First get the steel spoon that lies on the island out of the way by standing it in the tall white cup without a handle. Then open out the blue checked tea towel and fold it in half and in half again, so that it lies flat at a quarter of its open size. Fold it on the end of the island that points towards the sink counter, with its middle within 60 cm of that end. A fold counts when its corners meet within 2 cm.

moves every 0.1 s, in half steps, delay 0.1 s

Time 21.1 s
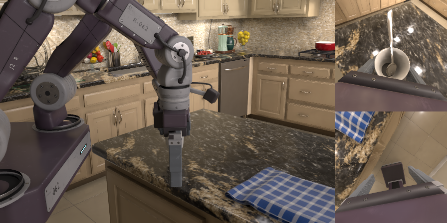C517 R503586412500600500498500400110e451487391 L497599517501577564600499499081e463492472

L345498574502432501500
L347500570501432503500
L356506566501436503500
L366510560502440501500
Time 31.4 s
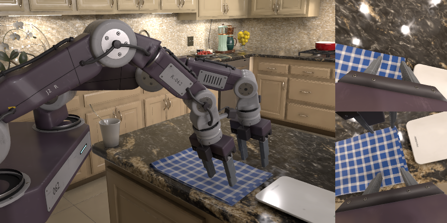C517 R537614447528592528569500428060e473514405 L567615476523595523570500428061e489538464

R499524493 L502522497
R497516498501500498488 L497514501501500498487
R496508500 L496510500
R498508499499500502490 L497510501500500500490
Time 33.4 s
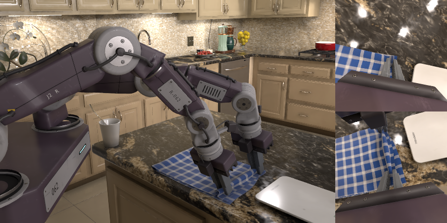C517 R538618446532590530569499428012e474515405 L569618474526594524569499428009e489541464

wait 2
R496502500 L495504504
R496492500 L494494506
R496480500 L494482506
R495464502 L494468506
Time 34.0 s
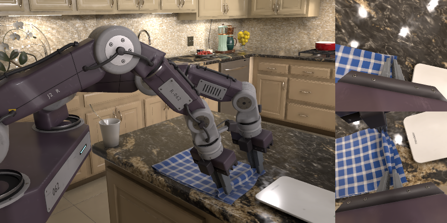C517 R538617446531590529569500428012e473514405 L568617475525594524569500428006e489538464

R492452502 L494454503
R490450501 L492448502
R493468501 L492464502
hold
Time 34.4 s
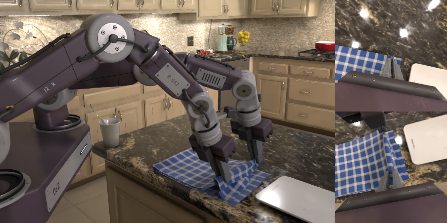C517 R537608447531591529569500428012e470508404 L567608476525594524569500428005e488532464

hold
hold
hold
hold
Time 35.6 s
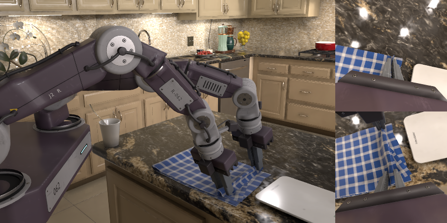C517 R538618446531591529570500428046e474515405 L568615475525594524569500428005e489537464

hold
hold
R499504497500500500516
hold
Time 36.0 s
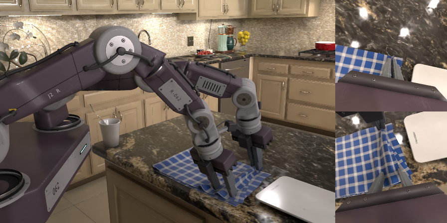C517 R538618446531590529570500428061e474515405 L568615475525594524569500428005e489537464

R499504497500500500503
hold
hold
R498498499
R497492498
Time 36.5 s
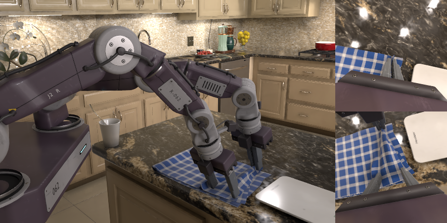C517 R538618446531590530570500428063e474515405 L568615475525594524569500428005e489538464

R499492497
hold
hold
hold
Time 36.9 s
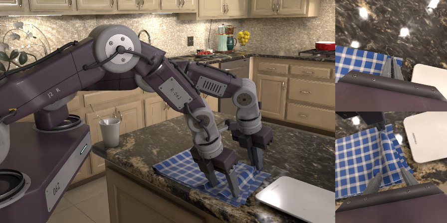C517 R538617446531591529570500428064e473514405 L568615475525594524569500428005e489537464

hold
hold
R496498500
hold
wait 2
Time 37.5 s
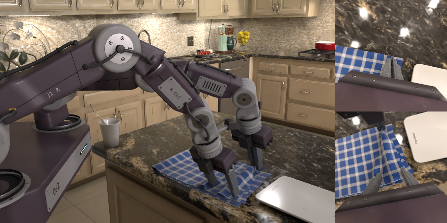C517 R538617446531591529570500428064e473514405 L568615475525594524569500428005e489537464

R508500502
R516504504
R512508502
R504512500500500500489
R498508499
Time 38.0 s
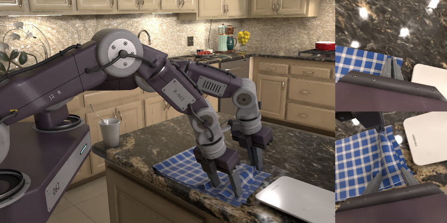C517 R540618447531591529570500428064e475517405 L568615475525594524569500428005e489537464

R497508498500500500490
R497508498501500503490
R496508500501500503490
R496508500500500500490
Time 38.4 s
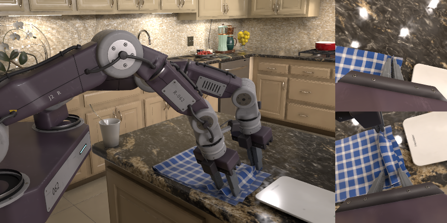C517 R541619447531590529570500428041e475517405 L568615475525594524569500428005e489538464

R495508502500500500490
R495508502501500503490
R496508500501500503490
R496508500499500502490
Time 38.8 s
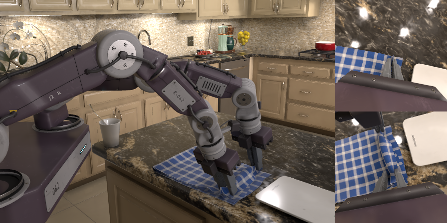C517 R541619447531590530569500428023e475517405 L568615475525594524569500428005e489538464

R496508500499500502490
R493508501501500503492
R494506499501500503493
R496508500499500502494
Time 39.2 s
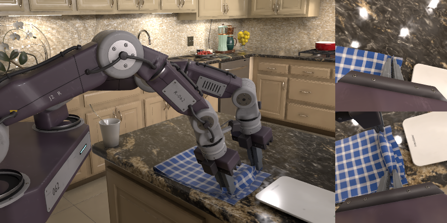C517 R541619447531590530569500428011e475517405 L568615475525594524569500428005e489537464

R496508500499500502494
R496508500500500500495
R496506500500500500495
R495500502499500502495
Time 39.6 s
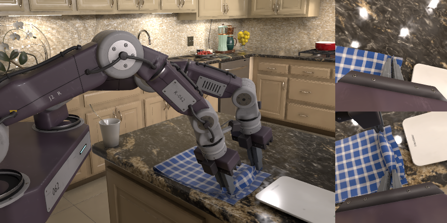C517 R541619447531590529569499428009e475517405 L568615475525594524569500428005e489538464

R495492502
R496478500 L497492501
R495464502 L497480501
R492454502 L496466500
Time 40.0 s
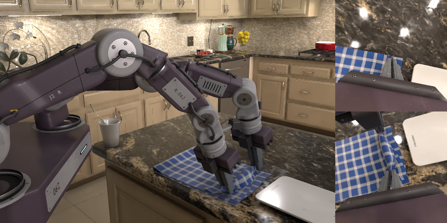C517 R540616447531591529569500428008e473514405 L568615475525594524569500428005e489536464

R491450504 L493456501
R495466502 L493468501
hold
hold
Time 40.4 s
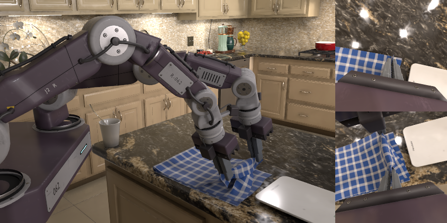C517 R539608448531591529569500428008e471510404 L568608476525594524569500428005e488532464

hold
hold
R496498500
hold
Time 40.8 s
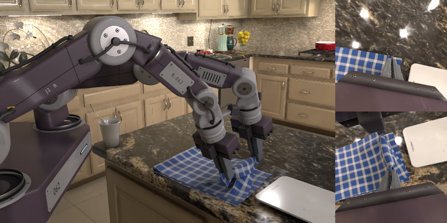C517 R540608448530591529569500428008e471510404 L568608476525594524569500428005e488532464

R496498500
hold
R497498498
hold
hold
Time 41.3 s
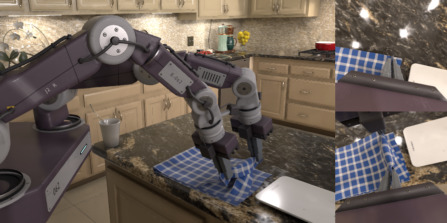C517 R539608448530591529569500428008e471510404 L568608476525594524569500428005e488532464

hold
R489490512510496508500 L497506498
R475482529519494515500 L497516498
R461484549524492523500 L497522496
R450496569528492527500 L497524496
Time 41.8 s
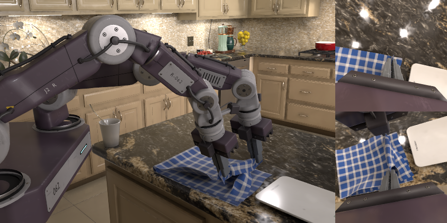C517 R536606452523590537570511430003e472510403 L568611476525594524569500428005e488534464

R445512579530490528500 L499524497
R447526578529490525500 L498522499
R454538566525492521500 L498512499
R461544549519494515524
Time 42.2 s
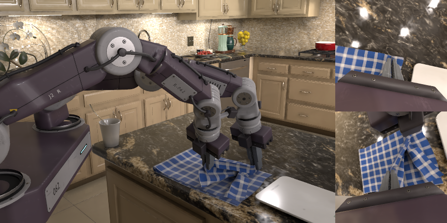C517 R526610468504584555570537439003e475520407 L568616475524594524569501428006e489537464

R471532532511496509500 L501498498499500497490
R479514521505498503522
R482498520504500500500
R479488521504500500513
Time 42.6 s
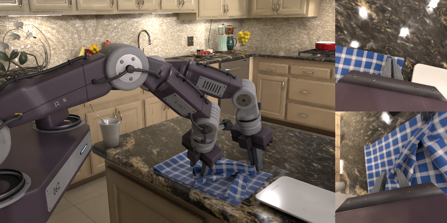C517 R521615475499580560569544443033e476523409 L568616475525594524569500428004e489537464

R483458509
R493436487499500497500
R520442447488504489500
R546464413477506480500
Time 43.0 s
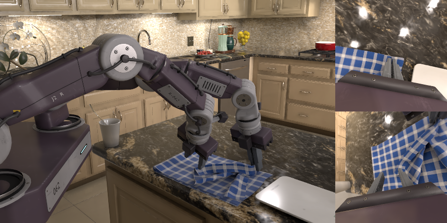C517 R520606474501580560570543442046e472514407 L568616475525594524569500428004e489537464

R568486394469508474500
R578502388465510472500
R576514400467510473500
R566522418471508477500
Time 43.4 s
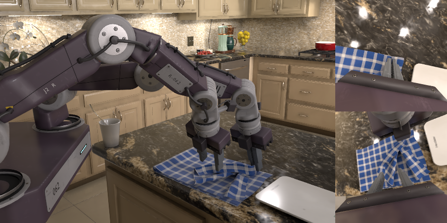C517 R534604453520589542571516432046e472509402 L568616475525594524569500428004e489537464

R547526444481506485500
R528526465487504490500
R512516482
R502506492497502496500
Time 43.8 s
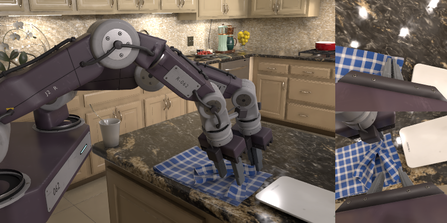C517 R543609443529591530570501428046e474513401 L568616475525594524569500428004e489537464

hold
hold
R498498499
hold
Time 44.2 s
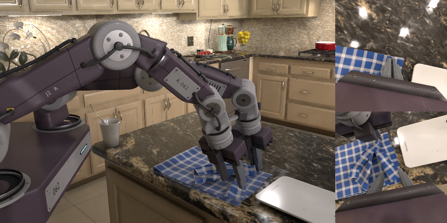C517 R543610443531591529569500428046e474512401 L568616475525594524569500428004e489537464

hold
R501498498 L498498499
hold
hold
hold
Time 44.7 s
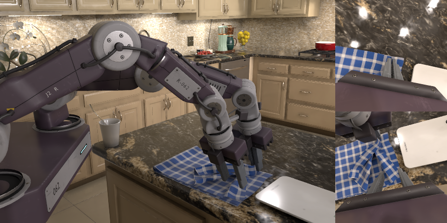C517 R544610443530591529569500428046e474513401 L568616475525594524569500428004e489537464

hold
R495516513500480500504
R493532528500462500500
R496538523500468500500 L497500501
R496530511500484500500
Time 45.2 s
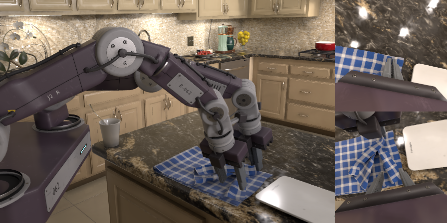C517 R543614446525591534580500440050e477519402 L568616475525594524569500428004e489537464

R496522503501494498500
R497516501501498498487
R498508499
R498504499500500500490
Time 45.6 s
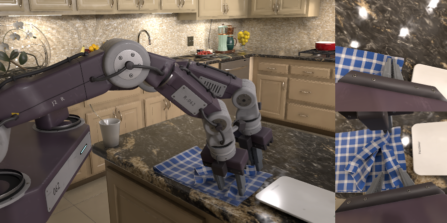C517 R543619447524591535583499444040e478521403 L568616475525594524569500428004e489537464

R498504499502500501490
R497502498502500501490
R497504498499500502490
R496504500499500502490
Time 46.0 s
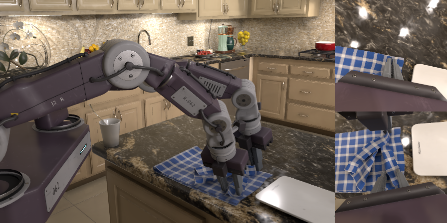C517 R543619447524590535583500444027e478521403 L568616475525594524569500428004e489538464

R496504500500500500490
R498502499500502500490
R497504498501500503491
R497504498501500503491
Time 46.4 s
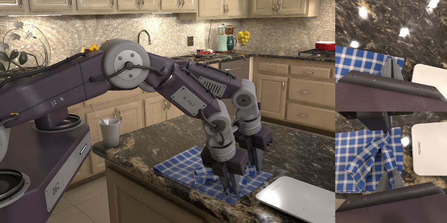C517 R543619447524591535583499444017e478521403 L568616475525594524569500428004e489537464

R497504498500500500491
R498502499500500500495
R498496499
R497490498 L498496499
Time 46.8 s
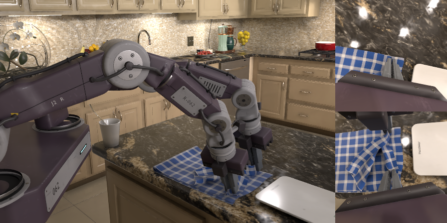C517 R543619447524590535583500444002e478521402 L568616475525594524569500428004e489538464

R494478499 L496488500
R491464500 L495478502
R486450501 L492460502
R483444502 L491450504
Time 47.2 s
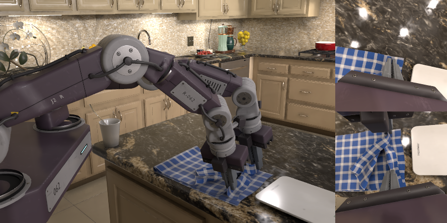C517 R542613447524590535583500444002e476516402 L568613476525594524569500428004e488534464

R488462500 L492464502
L495486502502500501500
hold
hold
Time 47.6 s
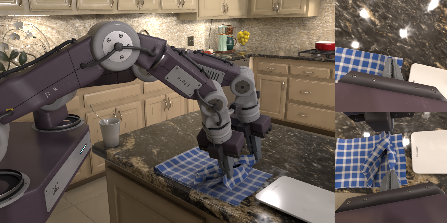C517 R540607448524591535583500444002e474513402 L567607476525594524569500428004e488531464

hold
hold
R481468514 L487468507
R465440531 L476438519
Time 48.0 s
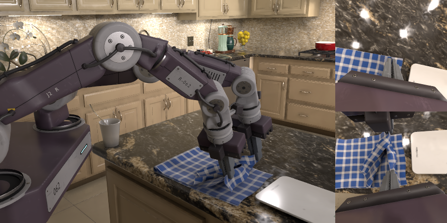C517 R540607448523591535583500444002e473511402 L567607476525594525569500428004e487529465

R445426550499502502500 L455424544496500503500
R432430565501506503500 L436428565494500506500
R421446580503506504500 L421446584494498506500
R414466589503506504500 L411466595496498507500
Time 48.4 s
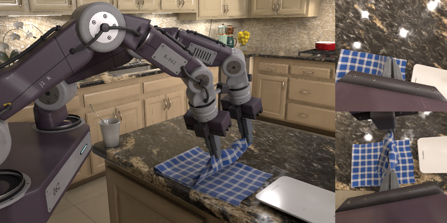C517 R529592460524590535581501442002e462501407 L558592487524595522569499428004e478508472

R409488594502506505500 L405488601495500509500
R405506596504506505500 L404506602495500509500
R408526595504504505500 L408528600495500509500
R411544590504504505500 L410546596495498509500
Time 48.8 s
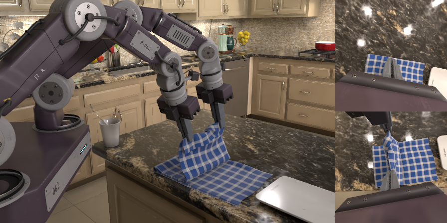C517 R509591480524591535578504438002e453501417 L538592508520596518569499428004e468498484

R417562584504506505500 L415560590496498507500
R422570578504506505500 L419570583496500507500
R429572570504506505500 L427572574496500507500
R436570561504506505500 L436568563496500507500
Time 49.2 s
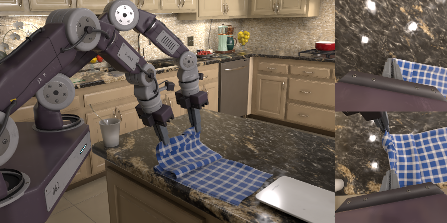C517 R492605498522591535576507435002e448510429 L521605527515598514569500428004e466500496

R453558543503506502500 L451556546496500507500
R469544526503506502500 L466542529495500504500
R484526512504506505500 L482524513495500504500
R494512503504506505520 L489512503496500507518
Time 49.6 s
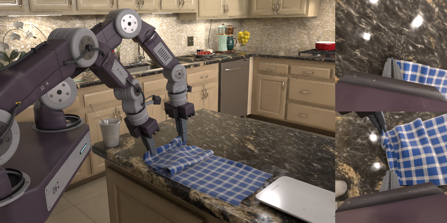C517 R484616507522591536572510432002e445518435 L512617536511599509569499428004e466506503

R496506500 L492506502
R494504503 L491506504
R481500517 L481504517
R469496531 L469496531
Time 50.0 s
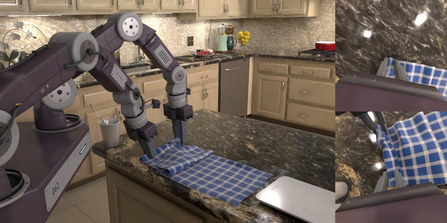C517 R482617508521591537571512430022e445519436 L510618537508599508569500428022e466507505

R461492538 L460490539
R455488539 L457486540
R460468535 L463468534
R471448523500500500524 L469446526500500500524
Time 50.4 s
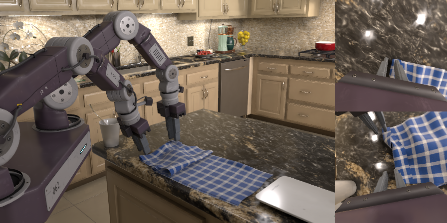C517 R474615516521591536571512430022e439521439 L502616546508599508569500428022e461504509

R486428492 L480424516
R501418457 L490414506
R531426416498500499500 L491426491501512503500
R560446387495500497500 L484448480502530505500
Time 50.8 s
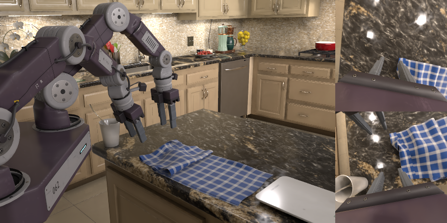C517 R473600513521590537571512430046e438507432 L499601549509599508569500427046e454497505

R586468369495502497500 L476470466501550507500
R605484361492502498500 L469484453502564508500
R617498359492502498500 L461498442501578510500
R626508360493502496500 L454506435499588511500
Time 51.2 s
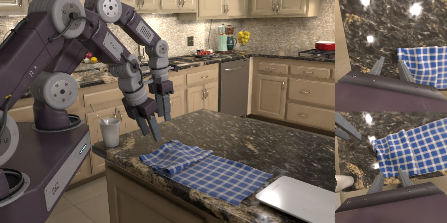C517 R492594486523591534570508429046e447497417 L493595541507600507535504406046e450490500

R632518365491502495500 L448512430499594511500
R633524375490502497500 L443516425498596508500
R629534387492502498500 L442520427498590508500
R624540397495502497500 L447524431496578507500
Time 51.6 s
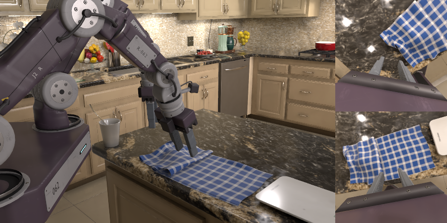C517 R520598460525592529570504429046e462501407 L482598526503600503467504406046e445485493

R604544416496502495500 L456526443497562505500
R581542437496502495500 L466526458496548503500
R554532461 L476520473496530503500
R531522476 L484514484499514502500
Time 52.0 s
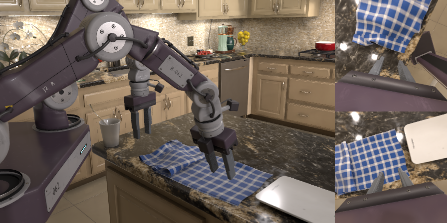C517 R540607445526593527570501428046e473512403 L474604516501600500431501428046e444485492

R514512487
L496500495
L499498497500500500500
L499498497
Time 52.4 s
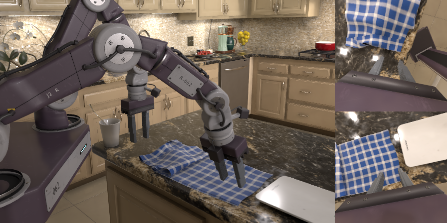C517 R543609443527593526569500428046e474514402 L473606514500600500428500430046e445485492

hold
hold
R499518497500494500500 L529536464
R499536497500490500500 L556572433
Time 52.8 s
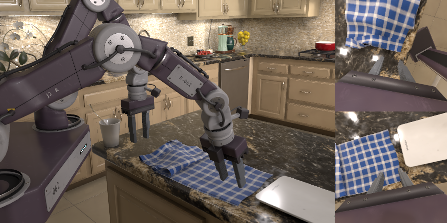C517 R542611443526593526571500429046e475515402 L475608512500600500428500430046e448486492

R502540497 L549568440
R502534497500496500500 L527542467
R497522498 L508522486
R494512499501500498488 L497514496499500497489
